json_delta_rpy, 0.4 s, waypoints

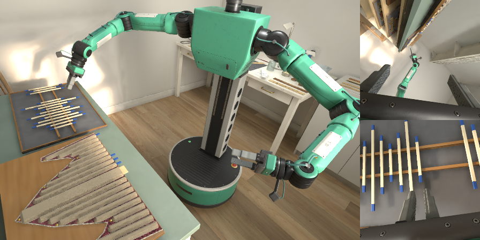R 622 -596 84, 49 -11 -87, -22 -97 0, 16. L 566 336 127, 26 -96 -8, 57 8 82, 110. Base. Camera 1116 455 628, -69 -45 -57, -59 80 8

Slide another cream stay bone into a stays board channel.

{"right": {"position": {"x": -39.1, "y": -159.7, "z": -24.9}, "rotation": {"roll": -0.2, "pitch": 0.1, "yaw": -3.2}}, "left": {"position": {"x": 0.1, "y": -0.5, "z": 0.1}}}
